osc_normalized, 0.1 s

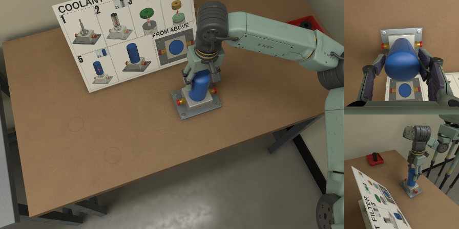R 670 271 143, 0 0 -100, -14 99 0, 69. Base. Camera 260 433 883, 38 -7 -92, -16 -99 1

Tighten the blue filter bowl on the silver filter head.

[-0.001, -0.001, -0.002, 0.000, -0.002, 0.249, -0.15, 0.000, 0.000, 0.000]
